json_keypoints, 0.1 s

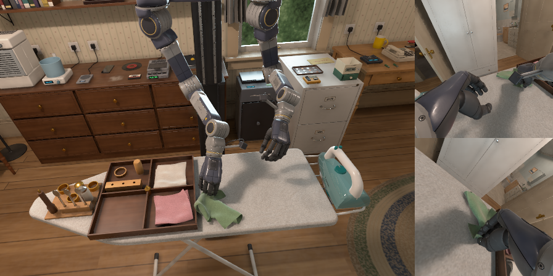R 533 -44 897, 8 -14 -99, 98 -18 10, 0, tips 15 35 125, 21 51 126, 3 50 127, -13 48 122, -28 50 109. L 460 157 1001, 15 -50 -85, -98 0 -18, 28, tips 15 -25 124, 21 -69 126, 4 -68 125, -13 -69 122, -27 -71 109. Base. Camera 1123 -77 1649, -77 3 -64, 8 100 -5
{"right": {"points": [524.0, -26.9, 1015.1, 523.6, -41.8, 895.6, 543.3, -45.4, 897.7], "thumb": [14.6, 35.3, 125.4], "index": [21.4, 50.7, 125.8], "middle": [3.3, 50.2, 127.0], "ring": [-12.9, 47.6, 121.6], "little": [-27.9, 50.2, 109.4]}, "left": {"points": [441.2, 217.5, 1102.9, 435.9, 157.0, 996.7, 483.3, 157.0, 1005.3], "thumb": [14.6, -25.3, 124.4], "index": [20.9, -68.5, 125.6], "middle": [3.5, -68.4, 125.4], "ring": [-12.9, -68.6, 121.6], "little": [-27.3, -70.9, 109.2]}, "base": [0.0, 0.0, 0.000]}

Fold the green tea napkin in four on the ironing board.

{"right": {"points": [524.0, -27.2, 1013.4, 523.7, -42.2, 893.9, 543.2, -45.7, 896.0], "thumb": [15.1, 44.2, 123.1], "index": [20.9, 45.7, 124.3], "middle": [4.0, 45.7, 124.9], "ring": [-12.8, 47.7, 121.7], "little": [-27.6, 49.8, 109.3]}, "left": {"points": [441.6, 217.6, 1102.8, 436.1, 157.0, 996.5, 483.8, 157.0, 1005.1], "thumb": [14.7, -25.1, 124.4], "index": [20.8, -68.6, 125.6], "middle": [3.6, -68.5, 125.3], "little": [-27.2, -71.1, 109.2]}}
